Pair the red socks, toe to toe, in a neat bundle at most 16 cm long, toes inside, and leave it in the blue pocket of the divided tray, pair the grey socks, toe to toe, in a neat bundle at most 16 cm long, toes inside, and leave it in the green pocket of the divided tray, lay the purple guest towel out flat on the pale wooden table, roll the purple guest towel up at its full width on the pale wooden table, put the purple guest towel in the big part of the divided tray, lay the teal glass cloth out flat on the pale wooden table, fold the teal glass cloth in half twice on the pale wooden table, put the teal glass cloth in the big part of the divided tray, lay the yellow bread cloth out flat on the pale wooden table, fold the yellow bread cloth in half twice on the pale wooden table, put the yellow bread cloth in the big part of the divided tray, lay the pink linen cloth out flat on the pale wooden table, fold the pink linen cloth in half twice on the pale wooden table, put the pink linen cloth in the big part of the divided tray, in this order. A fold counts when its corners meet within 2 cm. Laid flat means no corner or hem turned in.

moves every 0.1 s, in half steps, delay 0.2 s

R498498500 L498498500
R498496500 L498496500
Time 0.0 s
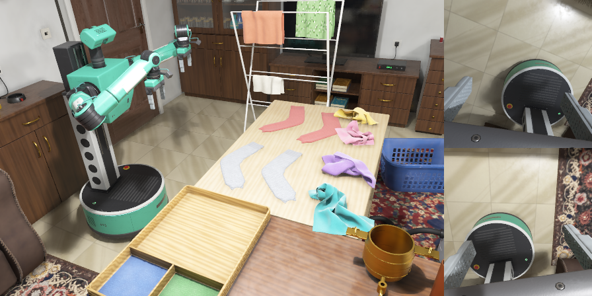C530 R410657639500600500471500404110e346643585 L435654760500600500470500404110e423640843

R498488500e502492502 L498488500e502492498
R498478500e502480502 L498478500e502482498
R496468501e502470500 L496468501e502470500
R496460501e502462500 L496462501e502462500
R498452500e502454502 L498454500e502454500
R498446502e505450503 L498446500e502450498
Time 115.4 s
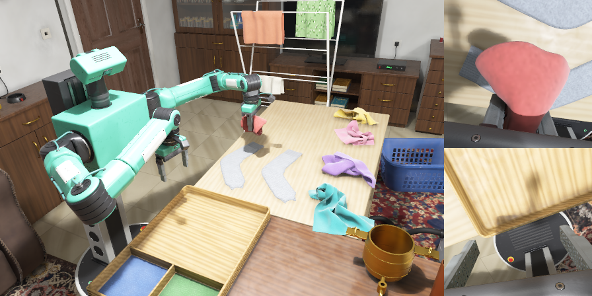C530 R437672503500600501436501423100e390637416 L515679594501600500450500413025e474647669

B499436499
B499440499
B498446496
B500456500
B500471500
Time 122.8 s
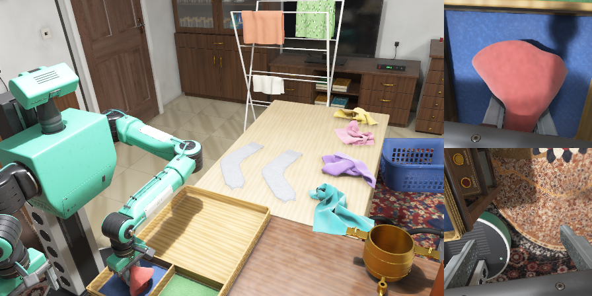C530 R372670377500600501452501412100e285647367 L411715429500600500440500420025e454657511

L498500502
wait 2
L500504502
L498500502
L498500502
hold
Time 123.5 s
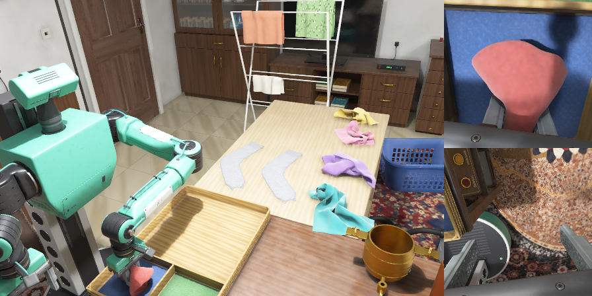C530 R372670377500600501452501412100e285647367 L411715429501600500440500420025e454657511

hold
hold
L500504502500500500516
L500508502
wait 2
L498502502500500500531
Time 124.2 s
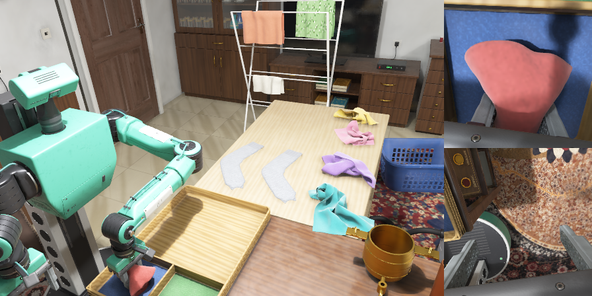C530 R372670377500600501452501412100e285647367 L411715429501600500440500420041e454658511

hold
L501502504
L501502504
L500502502500500500528
L498500500
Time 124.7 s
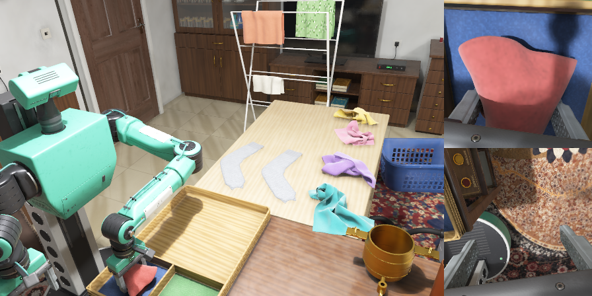C530 R372670377500600501452501412100e285647367 L411715429501600500440500420072e454658511

L498488500498500500509
L498470502
L501450504
L498434502
L498426500500500500503
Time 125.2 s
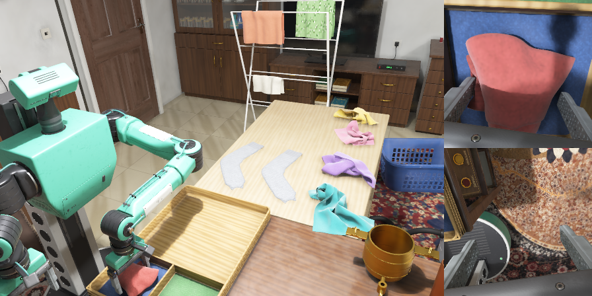C530 R372670377500600501452501412100e285647367 L411709429500600499440500420102e454655512

L498422500500498500500
L500426508500496500500e498452498
L502430520500492500500e504452507
L507432531500490500500
L509430543500490500500
